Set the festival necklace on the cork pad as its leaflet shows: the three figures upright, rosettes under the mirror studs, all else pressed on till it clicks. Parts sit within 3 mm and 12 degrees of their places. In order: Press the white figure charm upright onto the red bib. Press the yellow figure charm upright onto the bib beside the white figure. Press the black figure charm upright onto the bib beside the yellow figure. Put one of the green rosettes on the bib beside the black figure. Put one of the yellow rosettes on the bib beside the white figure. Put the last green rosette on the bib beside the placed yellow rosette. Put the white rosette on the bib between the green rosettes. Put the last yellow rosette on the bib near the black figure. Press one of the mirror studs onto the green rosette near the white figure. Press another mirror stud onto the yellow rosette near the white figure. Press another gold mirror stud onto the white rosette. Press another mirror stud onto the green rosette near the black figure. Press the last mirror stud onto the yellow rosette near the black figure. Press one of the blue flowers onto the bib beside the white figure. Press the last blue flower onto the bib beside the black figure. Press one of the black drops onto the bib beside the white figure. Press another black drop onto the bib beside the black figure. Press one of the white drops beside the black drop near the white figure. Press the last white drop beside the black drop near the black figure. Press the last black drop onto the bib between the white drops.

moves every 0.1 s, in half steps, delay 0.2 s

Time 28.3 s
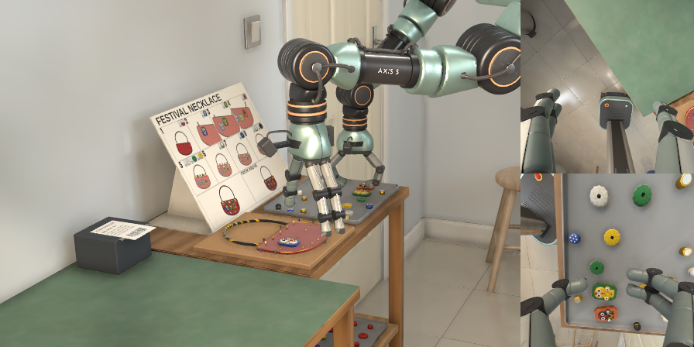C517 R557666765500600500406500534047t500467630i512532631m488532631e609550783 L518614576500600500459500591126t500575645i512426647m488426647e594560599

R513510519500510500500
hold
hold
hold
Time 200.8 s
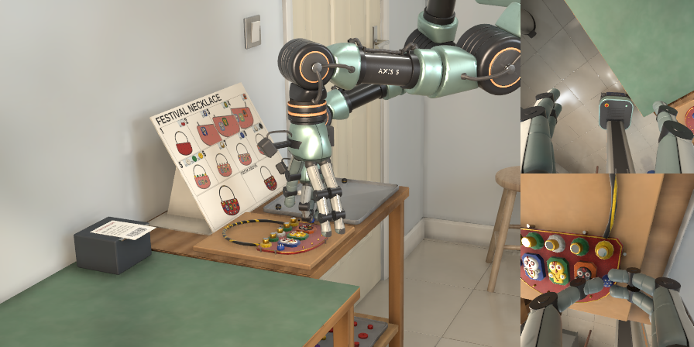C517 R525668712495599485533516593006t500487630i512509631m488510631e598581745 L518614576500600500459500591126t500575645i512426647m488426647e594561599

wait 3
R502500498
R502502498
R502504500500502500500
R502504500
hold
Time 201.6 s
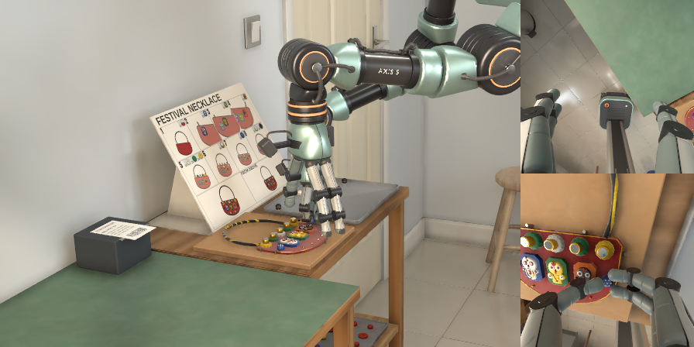C517 R525669712495599485532516593006t500487630i512509631m488510631e598581745 L518614576500600500459500591126t500575645i512426647m488426647e594561599

hold
R502498500
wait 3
Rt500502499m500498499
Rt500500499i500501499m500501499
Rt500498499i500505499m500504499
Rt500497500i500506500m500505500
Rt500497500i500505500m500505500
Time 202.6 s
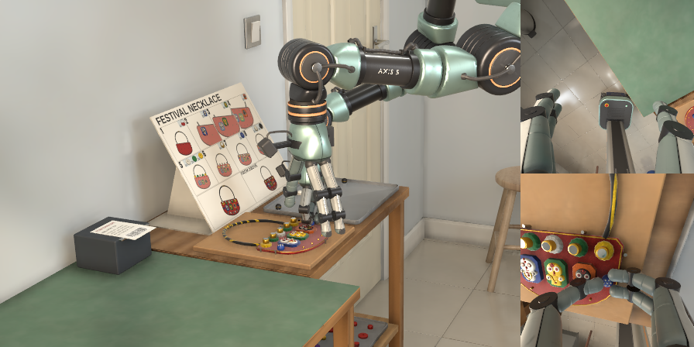C517 R525669712495599485533516593006t500487630i512509631m488510631e598581744 L518614576500600500459500591126t500575645i512426647m488426647e594561599

Rm500502500
Rm500501500
hold
R502494500
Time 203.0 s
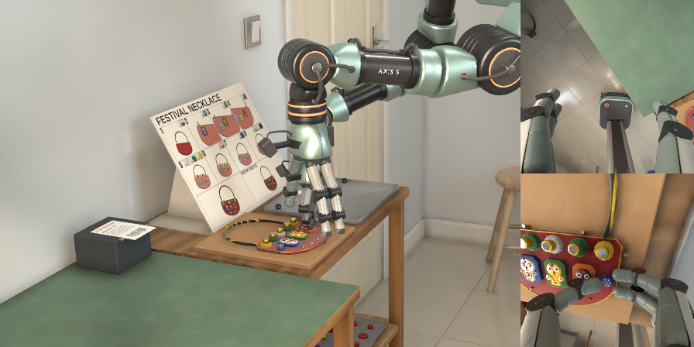C517 R525669712495599485533516593014t500484629i512515631m488515630e598581744 L518614576500600500459500591126t500575645i512426647m488426647e594561599

R502486500
R504484506512500497500
R507490514530500490500
R507500516533500488500
R504508508522500493500
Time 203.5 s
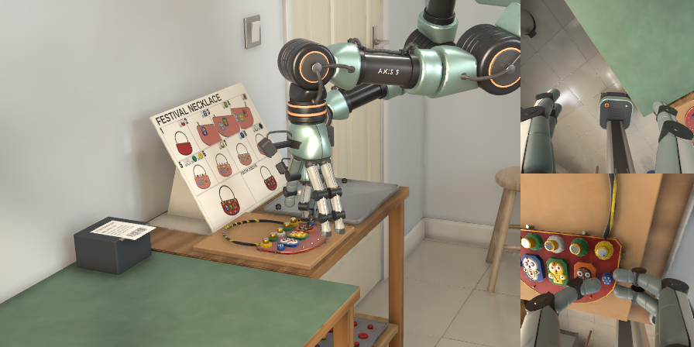C517 R525668712496599488533513593014t500483629i512515631m488515630e598581744 L518614576500600500459500591126t500575645i512426647m488426647e594561599

R504508502
R504504500
R504502502t500500501
hold
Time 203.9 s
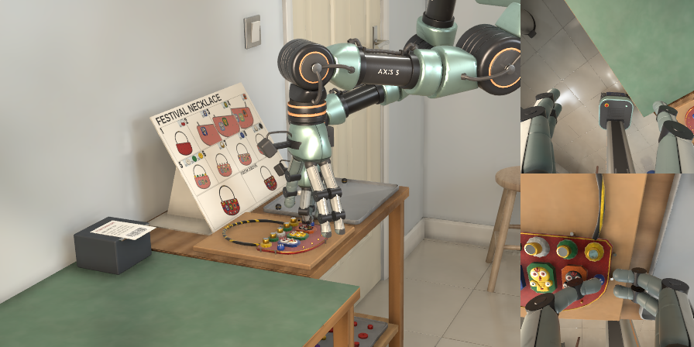C517 R526669715501600504533496594014t500484629i512515631m488515630e596583738 L518614575500600500459500591126t500575645i512426647m488426647e594561599

hold
R504488502
R504476504t500500502
R499474512t500500501
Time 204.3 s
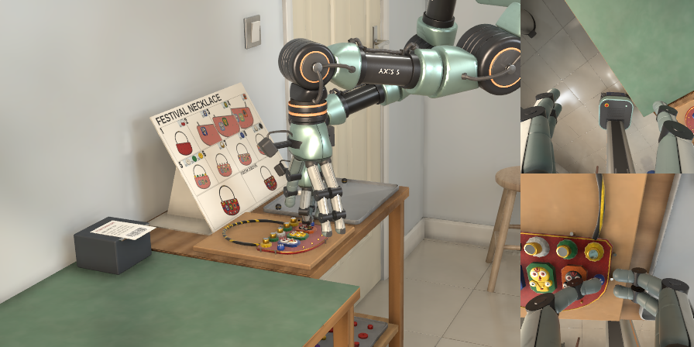C517 R526669715501600504533496594014t500484629i512515631m488515630e596583738 L518614576500600500459500591126t500575645i512426647m488426647e594561599

R497482526498500500500
R493490548t500500499
R486496569498498500500
R481498587
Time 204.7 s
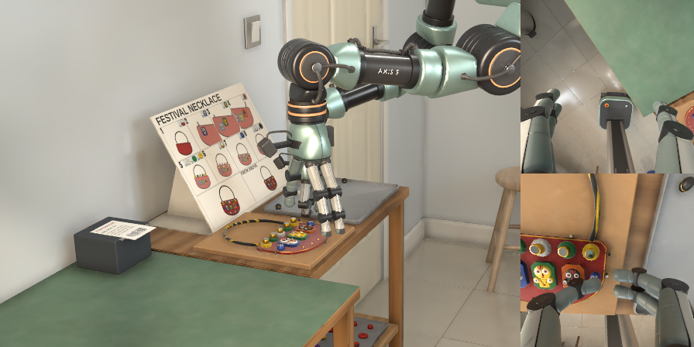C517 R525665717501600503533496594014t500484630i512515631m488515630e596582742 L518614576500600500459500591126t500575645i512426647m488426647e594561599

R479498597498498502500
R479498601
R481498597498500502500
R481504591498500500500
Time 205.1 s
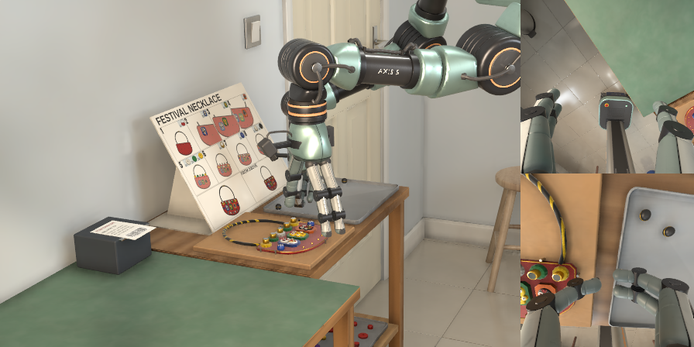C517 R522664734501600502532498595014t500484629i512515631m488515630e592576754 L518614576500600500459500591126t500575645i512426647m488426647e594561599

R484512581498498500500
R487518559
R492516536
R499510516500500502500
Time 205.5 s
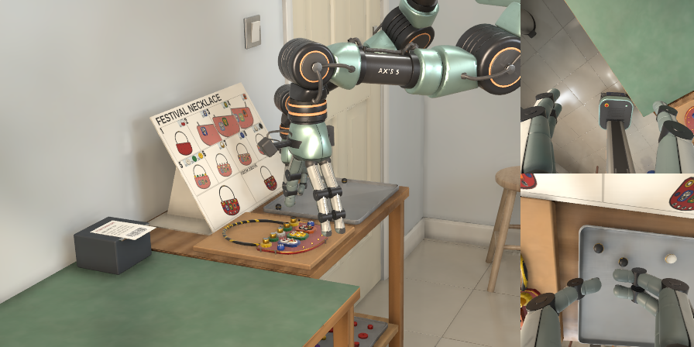C517 R517666753501600500532499595014t500484629i512515631m488515630e587570762 L518614576500600500459500591126t500575645i512426647m488426647e594561599

hold
hold
hold
hold
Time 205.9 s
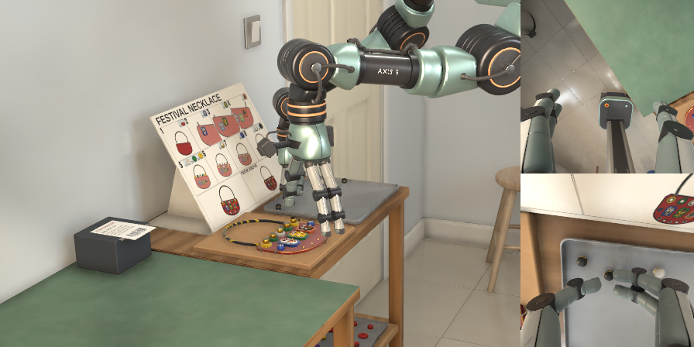C517 R516669758500600500532500595014t500484629i512515631m488515630e585570761 L518614576500600500459500591126t500575645i512426647m488426647e594561599

hold
hold
R502504498
R502512498
R502518498
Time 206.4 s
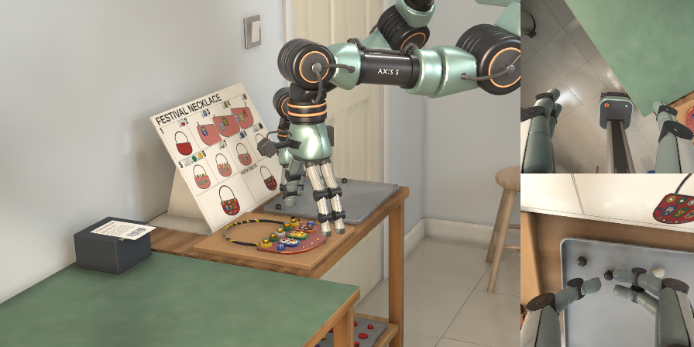C517 R516669758500600500531500595014t500484629i512515631m488515630e585570761 L518614576500600500459500591126t500575645i512426647m488426647e594561599

R504518500
R502512500
R502508500
hold
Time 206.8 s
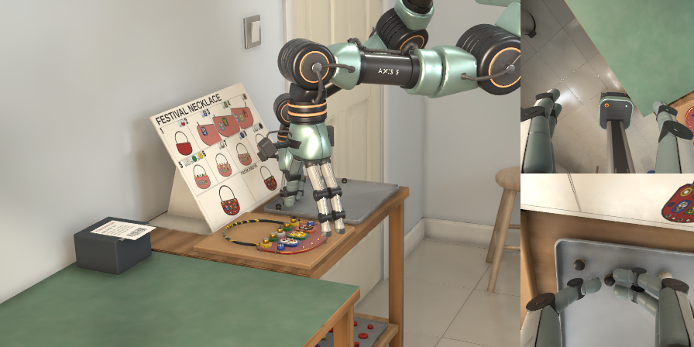C517 R516673758500600500531500595014t500484629i512515631m488515630e584571759 L518614576500600500459500591126t500575645i512426647m488426647e594561599

hold
hold
Rt500505500i500495500m500495500
hold
Ri500495500
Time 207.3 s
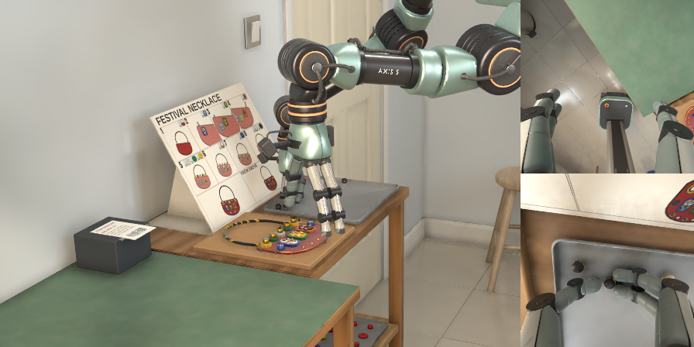C517 R516674758500600500531500595014t500484629i512515631m488515630e583572758 L518614576500600500459500591126t500575645i512426647m488426647e594561599

Rt500504500i500495500m500495500
Rt500499500i500499500m500499500
Rt500500499i500499499m500499499
R504496500
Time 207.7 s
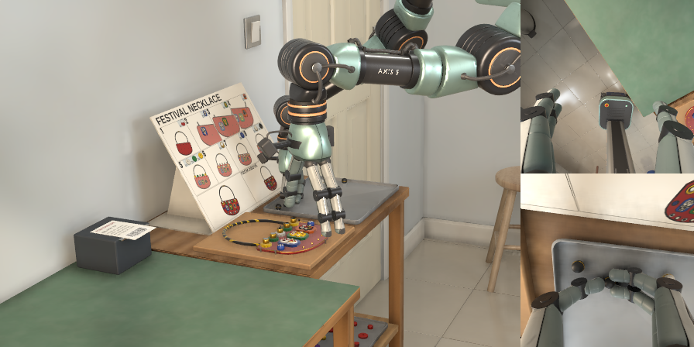C517 R516674758500600500531500595005t500488630i512510631m488510631e583572758 L518614576500600500459500591126t500575645i512426647m488426647e594561599

R504492498t500503499i500498499m500498499
R502484500
R502476500
R502476500
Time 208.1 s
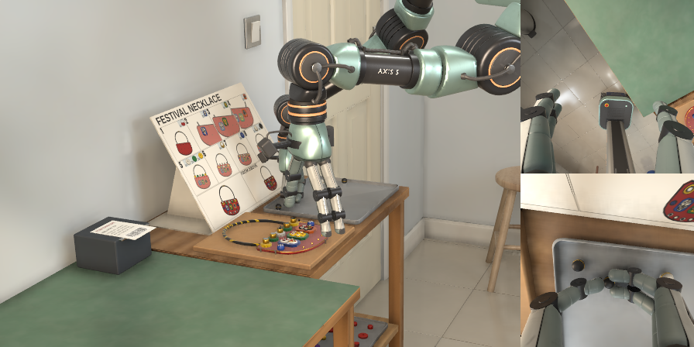C517 R516673758500600500531500595005t500488629i512510631m488510630e584571758 L518614576500600500459500591126t500575645i512426647m488426647e594561599

hold
hold
hold
hold
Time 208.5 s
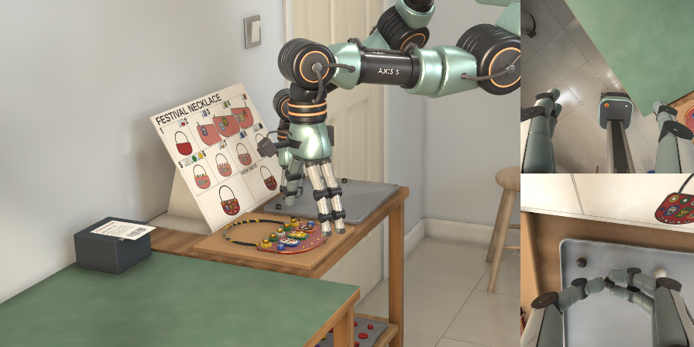C517 R516670758500600500531500595004t500488630i512510631m488510631e585570761 L518614576500600500459500591126t500575645i512426647m488426647e594561599

R504486500
R504476498500498500500
R503470490500488500500
R503472476500476500500
R504482458500454500500
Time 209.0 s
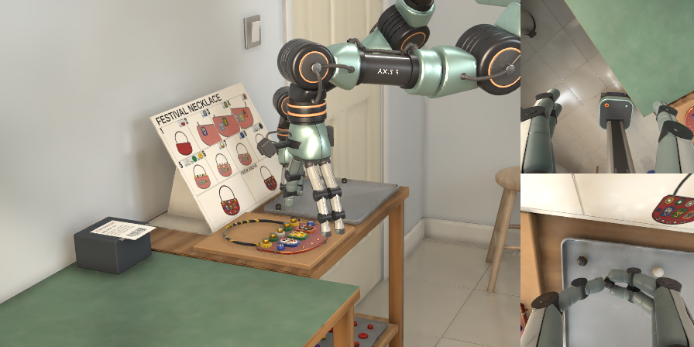C517 R516668758500600500531500595004t500488630i512510631m488510631e585569762 L518614576500600500459500591126t500575645i512426647m488426647e594561599

R505492442500434500500
R504496428500416500500
R506498420500408500500
R506498418500406500500
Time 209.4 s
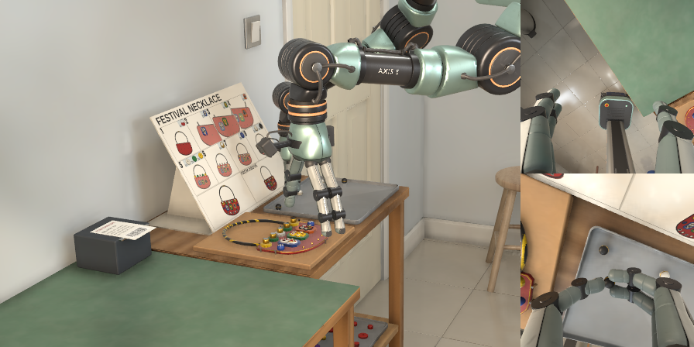C517 R516664750500600500501500600004t500488630i512510631m488510631e587570762 L518614576500600500459500591126t500575645i512426647m488426647e594561599

R505496416500404500500
R506496418500404500500
R507498415500404500500
R506498418500404500500
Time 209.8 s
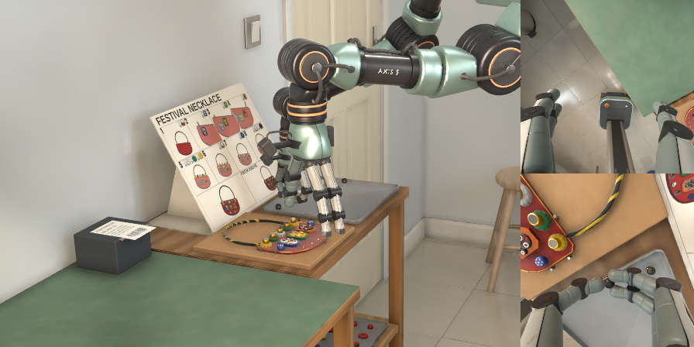C517 R517664734500600500438500579004t500488630i512510631m488510631e589576753 L518614576500600500459500591126t500575645i512426647m488426647e594561599

R506498418500404500500
R505498416500402500500
R506498418500404500500
R506498418500404500500
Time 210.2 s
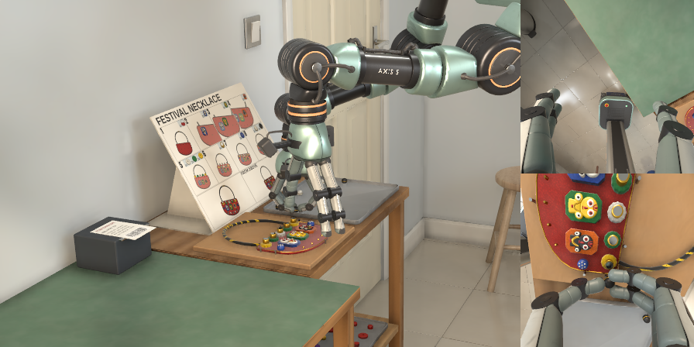C517 R518664716500600500402500521004t500488630i512510631m488510631e590581740 L518614576500600500459500591126t500575645i512426647m488426647e594561599

R506498418500404500500
R505498416500404500500
R506498420500406500500
R506498424500410500500
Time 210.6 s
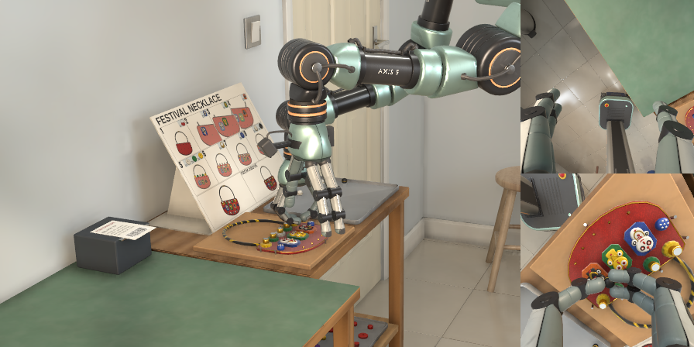C517 R518664699500600500412500453004t500488630i512509631m488510631e590585726 L518614576500600500459500591126t500575645i512426647m488426647e594561599

R504500434500422500500
R505502454500444500500
R502500472500466500500
R503502486500482500500
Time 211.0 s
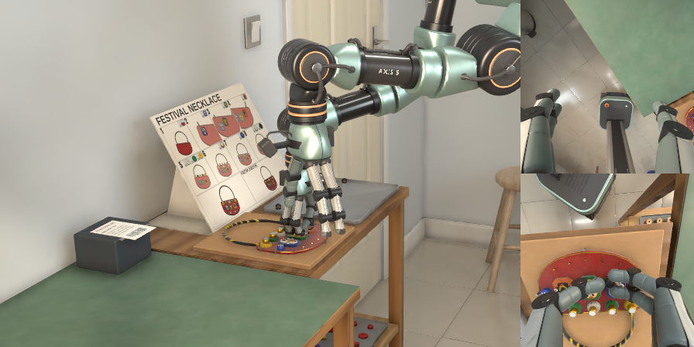C517 R519664683500600500456500410004t500489630i512509631m488510631e590585714 L518614576500600500459500591126t500575645i512426647m488426647e594561599

R502506494500490500500
R502510498
R502510500
R502510500
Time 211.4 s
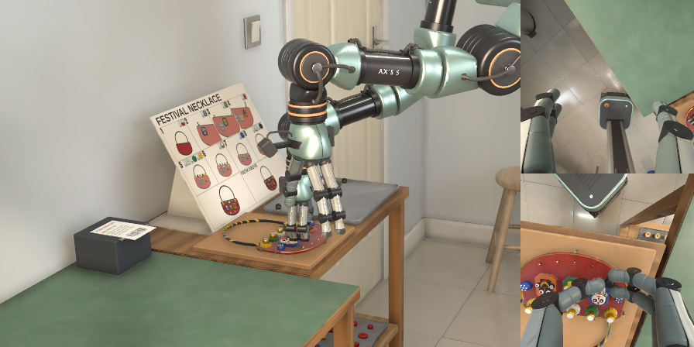C517 R519665679501600500473500404004t500489630i512509631m488510631e589585710 L518614576500600500459500591126t500575645i512426647m488426647e594561599

R502508500
R502506500
hold
hold
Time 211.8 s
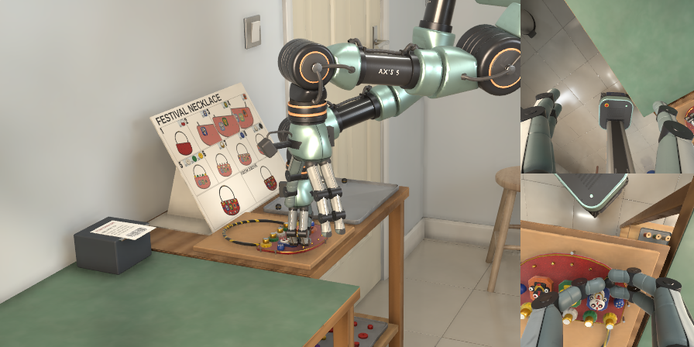C517 R519668679501600500473500404004t500489630i512509631m488510631e588585710 L518614576500600500459500591126t500575645i512426647m488426647e594561599

hold
hold
hold
R502500502
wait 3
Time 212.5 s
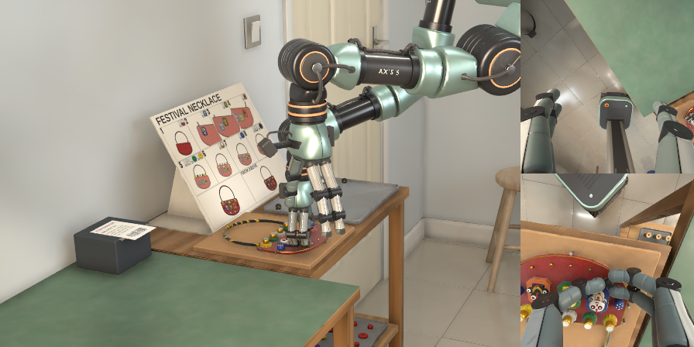C517 R519669679501600500473500404004t500489630i512509631m488510631e588585709 L518614576500600500459500591126t500575645i512426647m488426647e594561599

hold
R502498502
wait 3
R504498502
R506498502
R504502502
R502506502
hold
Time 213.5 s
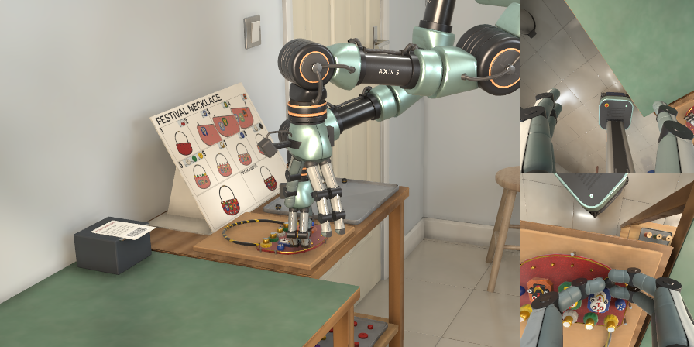C517 R520669679501600500473500404004t500489630i512509631m488510631e589585710 L518614576500600500459500591126t500575645i512426647m488426647e594561599

hold
R502498500
hold
Ri500499500
Rt500501500i500499500m500499500
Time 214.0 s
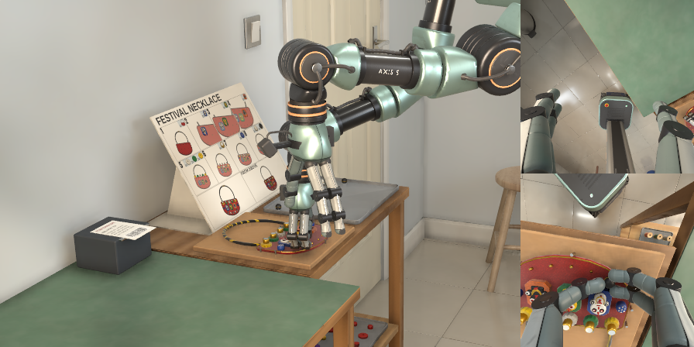C517 R520670679501600500473500404004t500489630i512509631m488510631e588585710 L518614576500600500459500591126t500575645i512426647m488426647e594561599

Rt500499500i500501500m500501500
Rt500498500i500502500m500502500
Rt500496500i500504500m500504500
Rm500503500
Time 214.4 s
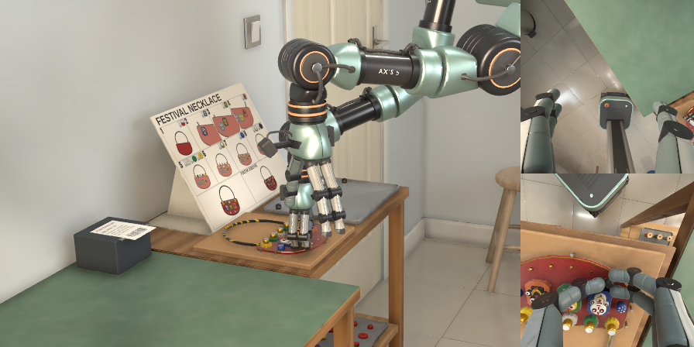C517 R520670679501600500473500404005t500488630i512510631m488511631e588585710 L518614576500600500459500591126t500575645i512426647m488426647e594561599

Rt500498500
hold
R502496500
R502484500
R502474498
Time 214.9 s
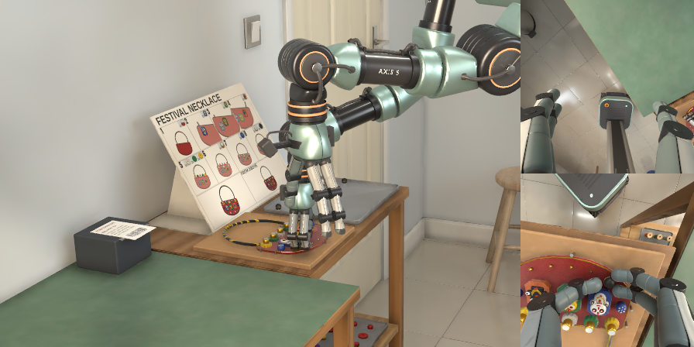C517 R520670679501600500473500404012t500485630i512513631m488514631e588585710 L518614576500600500459500591126t500575645i512426647m488426647e594561599

R499480488496500502500
R497492476492500502500
R497504480
R497508490
